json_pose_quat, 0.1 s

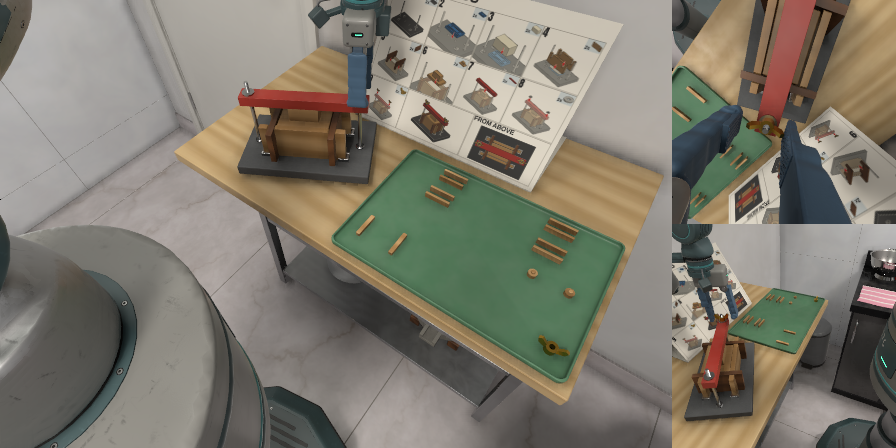R 656 -34 964, 0 1 -100, 96 27 0, 51. Camera 47 -293 1412, 53 29 -80, 43 -90 -5
{"arm": {"position": [0.656, -0.034, 0.964], "rotation": [0.002, -0.605, -0.797, -0.002], "gripper": 0.051}}

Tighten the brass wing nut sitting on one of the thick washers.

{"arm": {"position": [0.655, -0.034, 0.964], "rotation": [0.002, -0.602, -0.798, -0.001], "gripper": 0.057}}
